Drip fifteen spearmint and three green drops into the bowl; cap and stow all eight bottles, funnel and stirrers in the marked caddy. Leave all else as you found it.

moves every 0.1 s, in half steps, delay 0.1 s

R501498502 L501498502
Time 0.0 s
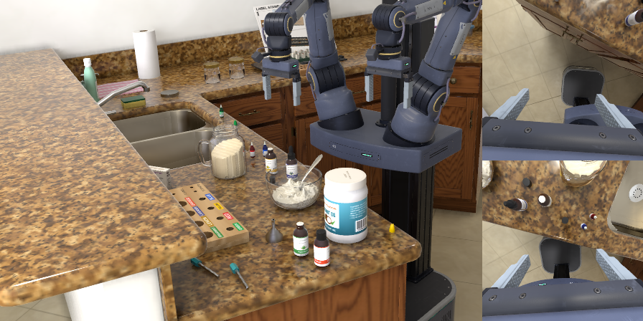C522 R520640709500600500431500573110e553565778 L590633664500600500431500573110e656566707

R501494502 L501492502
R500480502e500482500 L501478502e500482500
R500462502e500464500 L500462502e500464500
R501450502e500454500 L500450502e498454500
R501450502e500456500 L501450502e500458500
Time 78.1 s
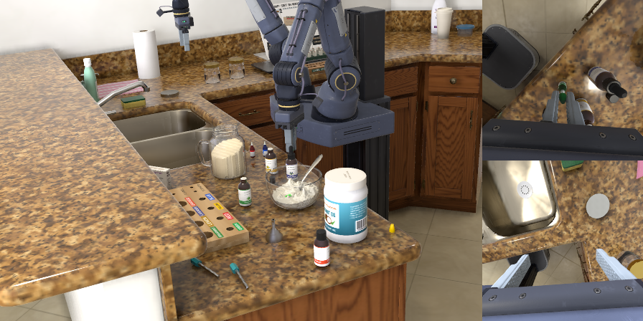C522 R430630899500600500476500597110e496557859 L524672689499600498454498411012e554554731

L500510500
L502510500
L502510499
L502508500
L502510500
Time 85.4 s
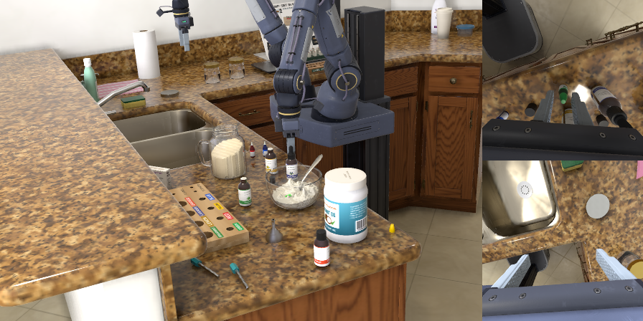C522 R430630899500600500476500597110e496556859 L524677689499600500501500400029e548556729

hold
L502500500500500500471
hold
hold
hold
hold
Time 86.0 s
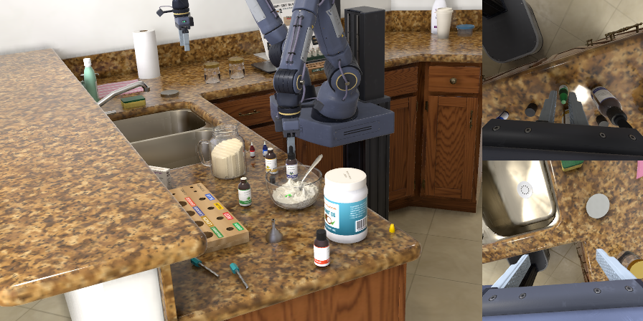C522 R430630899500600500476500597110e496556859 L524677689500600500501500400013e548556729

hold
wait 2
L502502500500522500500
L502504500500560500500
L502508500500588500500
L502508500500598502500
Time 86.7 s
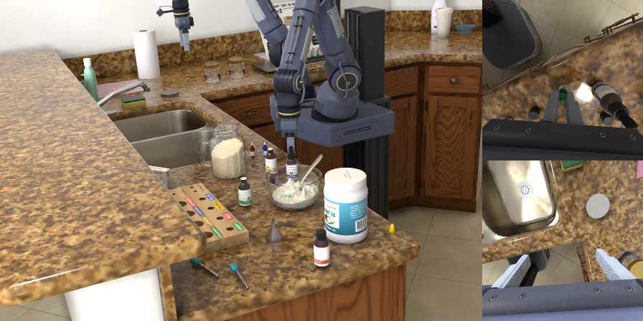C522 R430630899500600500476500597110e496556859 L524677689500600500482500402012e549556728

L502508500500598502500
L502506500500600500500
L501506502500600500500
L501506502500598500500
L501508502502598500500
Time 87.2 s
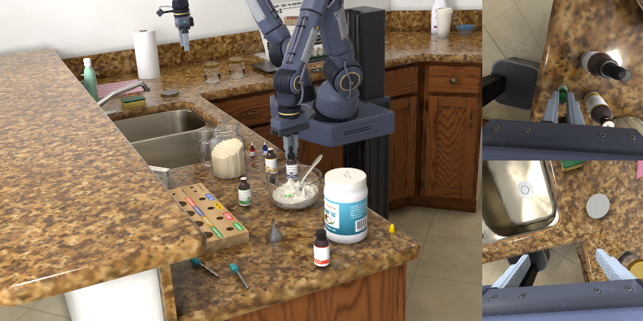C522 R430630899500600500476500597110e496557859 L524677689500600500412500452012e556556723

L501506502502600500500
L501506502502600500500
L501508502500600500500
L501508502500598500500
L503506503500600500500
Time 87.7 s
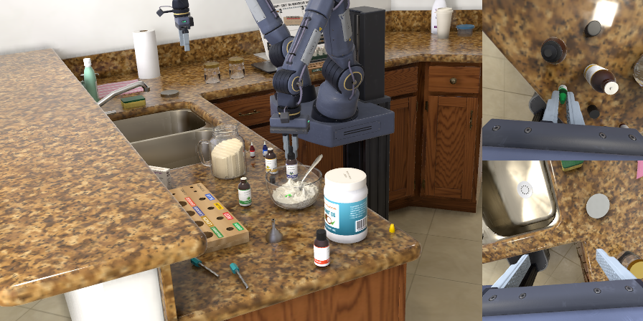C522 R430630899500600500476500597110e496557859 L524678688500600500407500538011e560557720

L503508503502600500500
L504508501502600500500
L504508501500600500500
L504508501500600500500
L504508501500600500500
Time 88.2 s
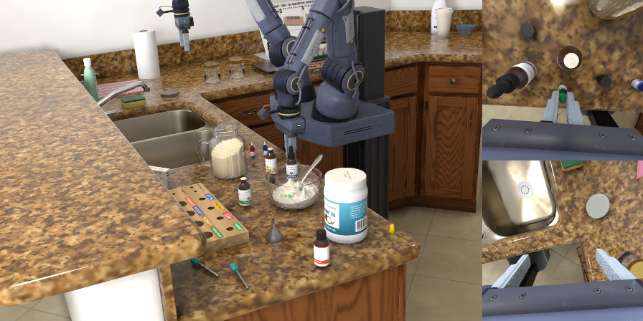C522 R430630899500600500476500597110e496557859 L524678689500600500471500596011e564558717

L504508499500600500500
L504508501500598500500
L504508501498600500500
L504508501500602500500
L504508501500600500500
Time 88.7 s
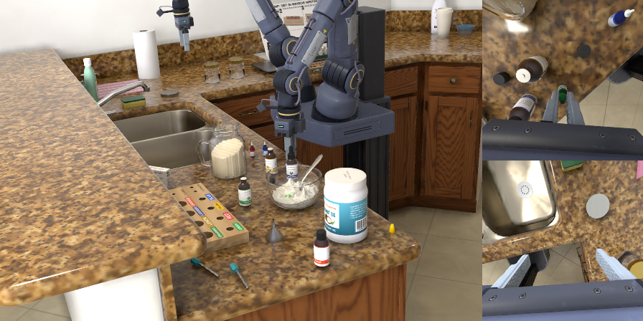C522 R430630899500600500476500597110e496557859 L524678689500600500556500583011e567559715

L504508501500598500500
L504508501500600500500
L504508501500592500500
L504508501500558500500
hold
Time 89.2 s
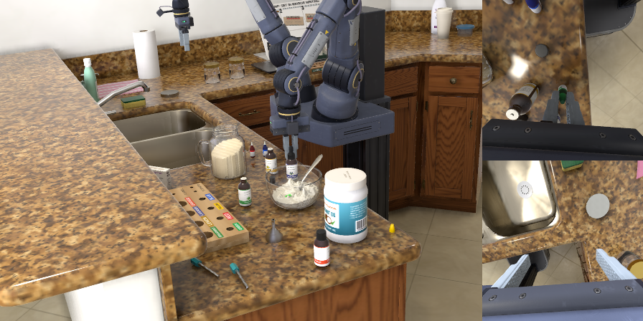C522 R430630899500600500476500597110e496557859 L524678689500600500600501509011e570560712

hold
L504508501500500500518
L504504501
L504500501
hold
